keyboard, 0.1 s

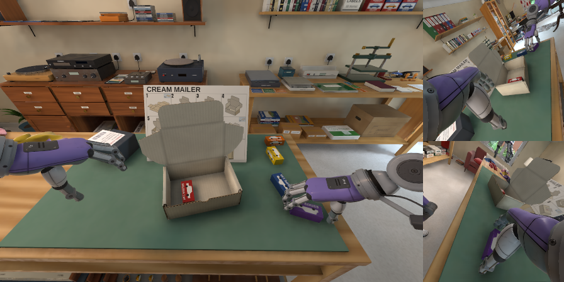R 260 417 222, -7 100 2, -94 -7 33, 95, tips 15 -8 124, 21 102 125, 4 102 125, -12 103 122. L -246 286 226, 18 97 16, -71 25 -66, 84, tips 15 3 124, 21 -96 125, 4 -96 125, -12 -96 122. Base. Head 0 38. Camera 1293, 0 62 79, 100 0 0

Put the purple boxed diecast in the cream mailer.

R> f1
